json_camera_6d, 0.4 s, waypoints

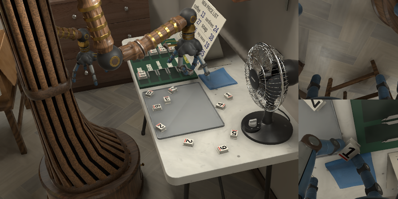R 199 -148 1809, 8 80 59, 71 -46 53, 24, tips 0 -22 178, 131 0 170, 0 22 178, -121 0 174. L -380 -157 2333, 8 81 58, 44 50 -75, 195, tips 0 110 179, 110 0 179, 0 -110 179, -110 0 179. Base. Camera 1774, -8 -81 -58
{"right": {"position": [0.199, -0.148, 1.809], "rotation": [-0.701, -0.373, 0.607, 0.708, -0.464, 0.532], "gripper": 0.024, "thumb": [0.000, -0.022, 0.178], "index": [0.131, 0.000, 0.170], "middle": [0.000, 0.022, 0.178], "ring": [-0.121, 0.000, 0.174]}, "left": {"position": [-0.380, -0.157, 2.333], "rotation": [0.896, -0.313, 0.314, 0.437, 0.500, -0.748], "gripper": 0.195, "thumb": [0.000, 0.110, 0.179], "index": [0.110, 0.000, 0.179], "middle": [0.000, -0.110, 0.179], "ring": [-0.110, 0.000, 0.179]}, "base": [0.000, 0.000, 0.000]}

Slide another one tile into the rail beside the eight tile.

{"right": {"position": [0.167, -0.149, 1.810], "rotation": [-0.476, -0.483, 0.735, 0.876, -0.337, 0.346], "gripper": 0.009, "thumb": [0.000, -0.014, 0.174], "index": [0.125, 0.000, 0.173], "middle": [0.000, 0.010, 0.173], "ring": [-0.118, 0.000, 0.176]}, "left": {"position": [-0.380, -0.157, 2.333], "rotation": [0.896, -0.314, 0.314, 0.437, 0.500, -0.748], "gripper": 0.195, "thumb": [0.000, 0.110, 0.179], "index": [0.110, 0.000, 0.179], "middle": [0.000, -0.110, 0.179], "ring": [-0.110, 0.000, 0.179]}, "base": [0.000, 0.000, 0.000]}
